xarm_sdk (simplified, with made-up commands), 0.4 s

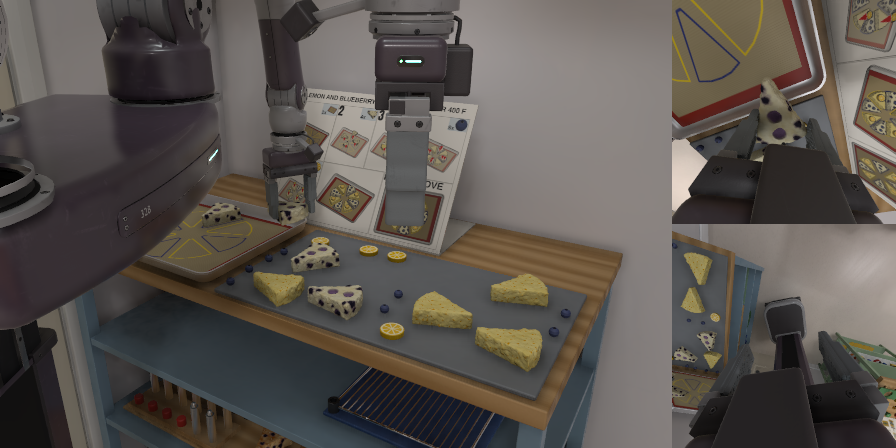R 348 -33 325, 0 0 -100, 0 -100 0, 94. L 136 573 75, 1 -1 -100, 86 51 0, 66. Base. Camera 342 -503 480, -10 92 -37, 99 11 -1
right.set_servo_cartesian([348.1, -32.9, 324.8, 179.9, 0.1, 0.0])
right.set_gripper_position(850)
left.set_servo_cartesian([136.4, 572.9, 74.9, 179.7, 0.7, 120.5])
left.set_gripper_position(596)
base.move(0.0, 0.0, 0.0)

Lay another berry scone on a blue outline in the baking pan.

right.set_servo_cartesian([347.5, -33.2, 324.9, 180.0, 0.1, 0.0])
left.set_servo_cartesian([25.5, 564.8, 65.6, 180.3, 0.0, 128.5])
left.set_gripper_position(514)
base.move(0.0, 0.2, 0.0)
